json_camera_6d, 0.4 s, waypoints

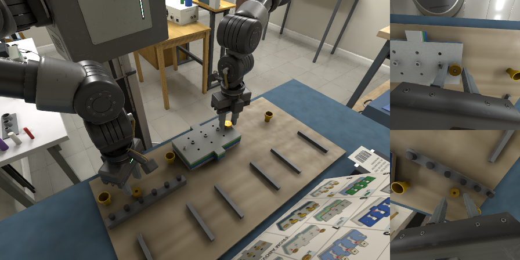R -163 138 551, 1 71 71, -28 68 -68, 40. L 109 -23 701, 1 71 71, 91 -30 28, 34. Camera 554, -1 -71 -71
{"right": {"position": [-0.163, 0.138, 0.551], "rotation": [0.959, 0.196, -0.205, -0.284, 0.680, -0.676], "gripper": 0.040}, "left": {"position": [0.109, -0.023, 0.701], "rotation": [-0.408, -0.643, 0.648, 0.913, -0.296, 0.281], "gripper": 0.034}}

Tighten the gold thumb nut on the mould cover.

{"right": {"position": [-0.163, 0.137, 0.551], "rotation": [0.959, 0.196, -0.205, -0.283, 0.680, -0.676], "gripper": 0.040}, "left": {"position": [0.109, -0.023, 0.701], "rotation": [0.314, -0.672, 0.671, 0.949, 0.215, -0.228], "gripper": 0.000}}
